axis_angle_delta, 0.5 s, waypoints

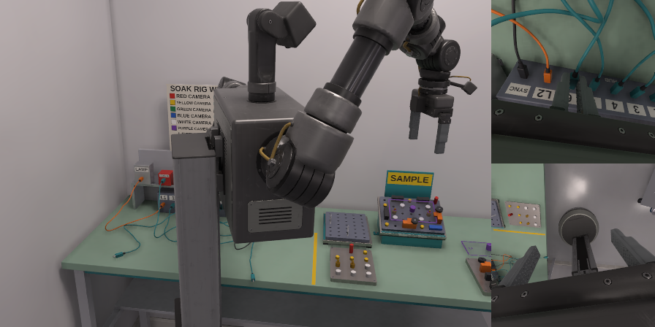R 456 -28 559, 0 0 -100, 0 -100 0, 110. L 32 722 80, 14 38 -91, -94 35 0, 12. Base. Camera -160 -1023 883, 16 93 -33, 99 -17 0

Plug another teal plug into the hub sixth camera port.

right position: 0.0 0.0 0.0
left position: 0.4 1.0 -2.6; rotation: -0.08 -0.04 1.00 1.7; gripper: 0.0
base: 0.0 0.0 0.0
